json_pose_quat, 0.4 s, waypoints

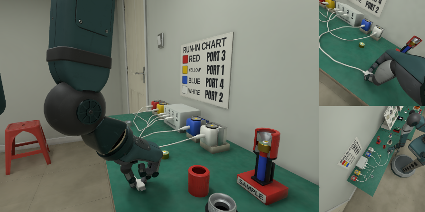R 245 357 815, -18 23 -96, 80 60 0, 3, tips 16 32 125, 16 57 125, 6 44 66. Base. Camera 354 19 1060, -18 96 -21, 98 18 -1
{"arm": {"position": [0.245, 0.357, 0.815], "rotation": [0.133, -0.440, -0.886, -0.064], "gripper": 0.003, "thumb": [0.016, 0.032, 0.125], "index": [0.016, 0.057, 0.125], "middle": [0.006, 0.044, 0.066]}, "base": [0.000, 0.000, 0.000]}

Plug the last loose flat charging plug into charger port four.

{"arm": {"position": [0.247, 0.358, 0.827], "rotation": [0.131, -0.441, -0.885, -0.065], "gripper": 0.000, "thumb": [0.017, 0.053, 0.117], "index": [0.019, 0.040, 0.118], "middle": [0.007, 0.044, 0.062]}}
